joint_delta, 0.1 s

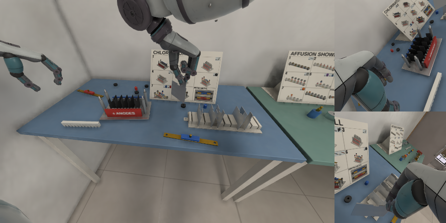R joints 161 3 -106 96 100 -108 141, 662 124 230, 4 -6 -100, 52 -85 7, 0, tips 19 51 152, 25 65 154, 9 56 79. L joints 21 65 62 110 87 -103 -12, 470 661 206, 0 0 -100, -97 26 0, 50, tips 22 -23 153, 30 -93 154, 6 -93 154. Torso joints 283. Camera 256 31 420, 71 28 -65, 37 -93 0

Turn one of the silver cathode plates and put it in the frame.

R499498516519453533437500t509529487i506470485m500500500 L500500500500500500500501t500500500i500501500m500500500
